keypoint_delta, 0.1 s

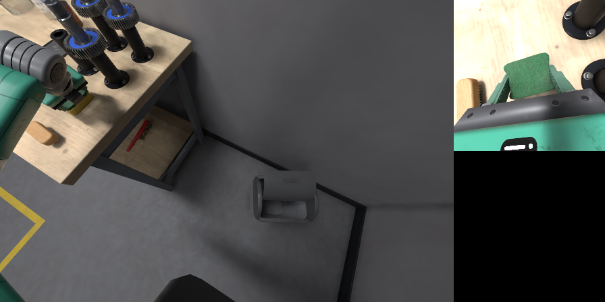R -486 385 328, -52 80 30, 51 1 86, 73. Base. Camera 1307, 0 93 36, 100 0 0

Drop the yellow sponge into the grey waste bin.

R500495499502500505498500497 B500500500
